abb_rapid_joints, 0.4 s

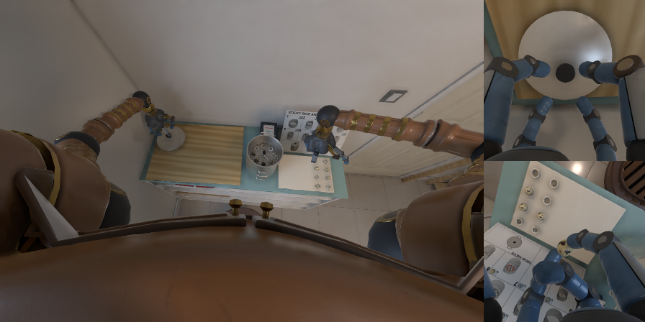R joints 62 79 -119 119 66 -85 -8, 491 -342 279, -12 -21 -97, 31 92 -24, 96, tips 0 -141 158, 18 1 179, 0 -26 113, -19 -1 180. L joints 64 60 -100 60 68 -68 48, 668 586 123, 0 0 -100, -70 -71 0, 64, tips 0 42 179, 41 0 179, 0 -41 179, -41 0 179. Torso joints 650. Base. Camera 96 7 1050, 39 4 -92, 10 -100 0
T_ROB_R: MoveAbsJ [62.2,79.5,-118.9,118.9,66.4,-85.1,-7.6], vmax, fine, tool0;
T_ROB_R: g_MoveTo 95.8;
T_ROB_R: Set_thumb [0.0,-141.3,158.2];
T_ROB_R: Set_index [17.8,0.9,179.1];
T_ROB_R: Set_middle [0.0,-25.9,113.1];
T_ROB_R: Set_ring [-19.1,-0.8,180.1];
T_ROB_L: MoveAbsJ [63.9,60.2,-99.9,59.9,67.6,-67.7,48.3], vmax, fine, tool0;
T_ROB_L: g_MoveTo 63.7;
T_ROB_L: Set_thumb [0.0,41.9,179.1];
T_ROB_L: Set_index [41.2,0.1,179.0];
T_ROB_L: Set_middle [-0.2,-41.4,179.2];
T_ROB_L: Set_ring [-41.5,0.0,178.8];
Set_torso [649.6];
Set_base [0.0,0.0,0.0];

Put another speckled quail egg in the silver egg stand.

T_ROB_R: MoveAbsJ [50.4,77.5,-116.9,118.8,65.7,-87.6,-9.4], vmax, fine, tool0;
T_ROB_R: g_MoveTo 95.3;
T_ROB_R: Set_thumb [0.0,-141.5,157.9];
T_ROB_R: Set_index [6.2,1.0,172.8];
T_ROB_R: Set_middle [0.0,-25.8,113.0];
T_ROB_R: Set_ring [-7.9,-1.0,174.3];
T_ROB_L: MoveAbsJ [64.0,60.2,-99.9,60.1,67.5,-67.7,48.3], vmax, fine, tool0;
T_ROB_L: g_MoveTo 63.8;
T_ROB_L: Set_thumb [0.0,42.0,179.1];
T_ROB_L: Set_index [41.9,0.1,179.4];
T_ROB_L: Set_middle [-0.2,-41.5,179.2];
T_ROB_L: Set_ring [-41.7,0.0,179.4];
Set_base [0.1,-0.1,0.0];
